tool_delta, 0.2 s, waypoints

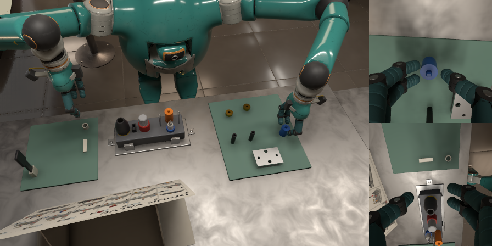R -292 615 493, 1 100 0, -14 0 99, 48, tips 0 -33 146, 12 32 146, -12 32 147. L 342 773 526, 0 100 -1, 17 -1 -99, 30, tips 0 24 145, 12 -23 146, -12 -23 147. Base. Camera 821, 1 82 57, 100 -1 0

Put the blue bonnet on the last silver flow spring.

R500500500500500500501t500500500i500499500m500500500 L500499505500500500499t500499500i500500500m500500500 B500500500
